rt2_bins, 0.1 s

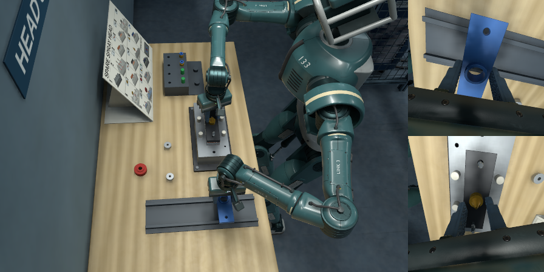R 386 84 137, 0 0 -100, 91 42 0, 33. L 344 385 92, 0 0 -100, 99 12 0, 47. Base. Camera 452 875 1179, -3 -56 -83, -100 -2 5

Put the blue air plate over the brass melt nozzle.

0 132 119 132 128 128 141 179 129 117 138 128 128 128 167 128 128 128
